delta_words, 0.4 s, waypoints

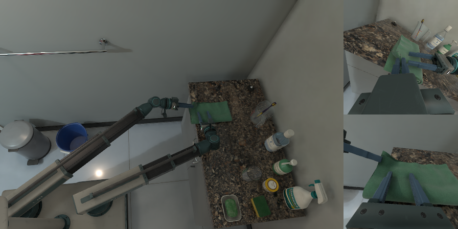R 282 1180 594, -11 39 91, 99 0 12, 48. L 204 1160 634, 94 31 11, 27 -55 -79, 4. Camera 2075, 7 90 44, 100 -7 0

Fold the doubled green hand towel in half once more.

R right 6 away 1 tipaway 0 L right 5 tipnear 1 close 2
